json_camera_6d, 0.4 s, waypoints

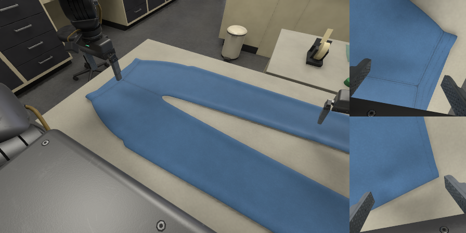R 530 27 497, 30 62 73, 79 26 -55, 110. L -247 -162 576, 0 62 79, -87 -39 31, 110. Base. Head 30 52. Camera 493, 0 -62 -79
{"right": {"position": [0.530, 0.027, 0.497], "rotation": [0.532, -0.742, 0.407, 0.791, 0.265, -0.551], "gripper": 0.110}, "left": {"position": [-0.247, -0.162, 0.576], "rotation": [-0.499, 0.682, -0.534, -0.866, -0.393, 0.308], "gripper": 0.110}, "base": [0.000, 0.000, 0.000], "head": [0.523, 0.906]}

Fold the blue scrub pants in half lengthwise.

{"right": {"position": [0.545, 0.008, 0.516], "rotation": [0.934, -0.354, -0.056, 0.255, 0.767, -0.589], "gripper": 0.110}, "left": {"position": [-0.247, -0.162, 0.576], "rotation": [-0.500, 0.682, -0.534, -0.866, -0.393, 0.308], "gripper": 0.110}, "base": [0.000, 0.000, 0.000], "head": [0.523, 0.906]}
